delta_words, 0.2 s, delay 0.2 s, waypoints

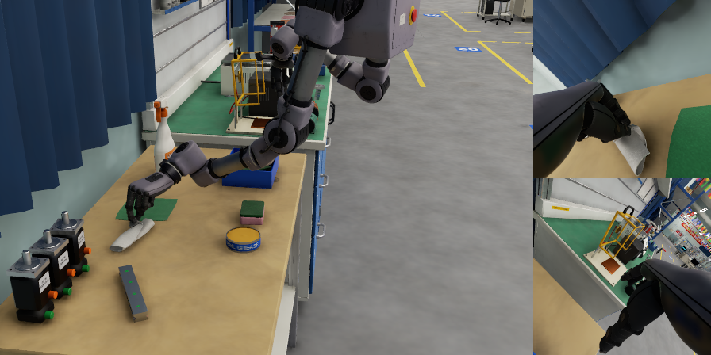R 45 503 2009, 5 100 7, -8 -7 99, 96, tips 15 -12 123, 26 105 124, 5 106 125, -16 106 122, -40 102 103. L -346 707 1416, -30 91 -27, 68 41 61, 0, tips 14 -38 125, 21 -52 126, 5 -49 126, -12 -43 56, -28 -40 51. Base. Camera 750, 1 38 92, 100 -1 0

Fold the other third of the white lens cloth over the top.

R down 1 ccw 1t500500500i500500500m500500500r500500500 L right 2 up 1 tipnear 1 ccw 4 tipleft 1 open 1t501487496i500505498m500506497r500501501l500500500 B500500500
